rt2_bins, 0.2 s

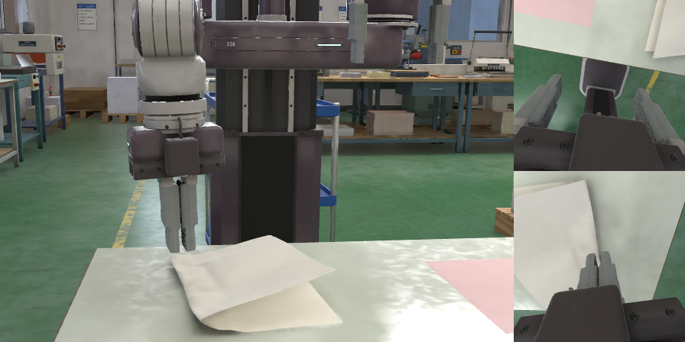R 543 -178 871, 0 3 -100, 19 -98 -3, 6. L 401 103 1069, 0 0 -100, 0 -100 0, 94. Camera 1182 -167 1073, -97 11 -20, 11 99 1

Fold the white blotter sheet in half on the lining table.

0 147 136 126 128 128 128 233 128 128 128 128 128 128 0
